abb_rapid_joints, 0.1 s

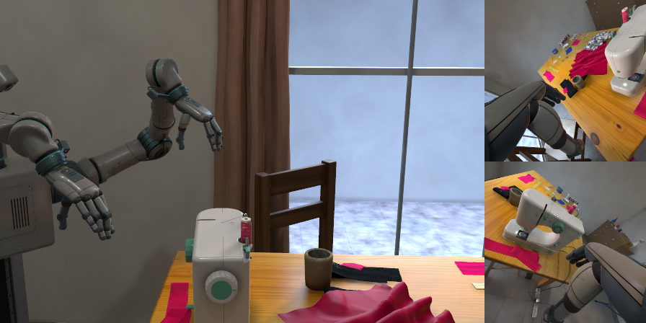R joints 158 -1 24 75 11 -56 8, 599 0 1029, 0 0 -100, 88 48 0, 93, tips 15 -10 122, 21 103 119, 4 105 123, -13 105 119, -28 101 98. L joints 158 77 72 99 -39 -146 101, 421 426 1103, 0 1 -100, -85 -52 0, 84, tips 15 0 123, 21 -97 121, 4 -102 123, -12 -101 120, -28 -99 100. Torso joints 611. Camera 1686 -515 1488, -73 63 -26, 66 75 0
T_ROB_R: MoveAbsJ [158.5,-0.8,23.7,75.1,11.4,-56.1,7.7], vmax, fine, tool0;
T_ROB_R: g_MoveTo 93.1;
T_ROB_R: Set_thumb [14.8,-9.7,122.0];
T_ROB_R: Set_index [21.3,103.4,119.1];
T_ROB_R: Set_middle [3.9,105.1,122.9];
T_ROB_R: Set_ring [-12.6,105.4,119.5];
T_ROB_R: Set_little [-28.4,101.5,98.4];
T_ROB_L: MoveAbsJ [158.0,76.5,72.4,99.4,-39.5,-145.6,101.4], vmax, fine, tool0;
T_ROB_L: g_MoveTo 84.2;
T_ROB_L: Set_thumb [15.1,-0.3,123.4];
T_ROB_L: Set_index [21.2,-97.2,121.0];
T_ROB_L: Set_middle [4.0,-101.7,123.0];
T_ROB_L: Set_ring [-12.4,-101.3,119.5];
T_ROB_L: Set_little [-28.1,-99.3,99.7];
Set_torso [611.0];

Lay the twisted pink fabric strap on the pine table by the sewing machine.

T_ROB_L: MoveAbsJ [156.4,74.4,70.4,103.2,-41.4,-141.2,106.5], vmax, fine, tool0;
T_ROB_L: g_MoveTo 74.5;
T_ROB_L: Set_thumb [15.1,-11.3,123.4];
T_ROB_L: Set_index [21.2,-93.2,122.0];
T_ROB_L: Set_middle [4.0,-96.7,123.0];
T_ROB_L: Set_ring [-12.4,-99.3,119.5];
T_ROB_L: Set_little [-28.2,-98.2,100.2];
